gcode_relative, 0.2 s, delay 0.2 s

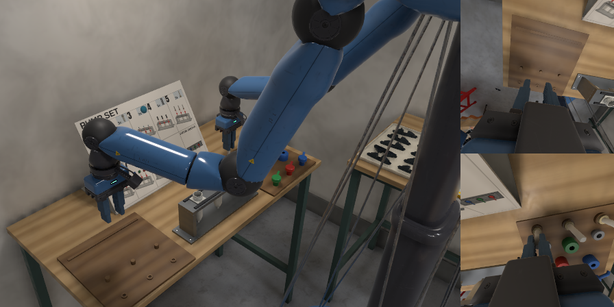R 584 -146 873, 0 0 -100, 0 -100 0, 11. L 481 412 983, 0 0 -100, 0 -100 0, 30. Base. Camera -261 859 1710, 53 -64 -55, -76 -65 2

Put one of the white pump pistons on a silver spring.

T1 G91 G1 X-0.3 Y-0.5 Z25.0 A0.0 B0.0 C0.0 S8.1
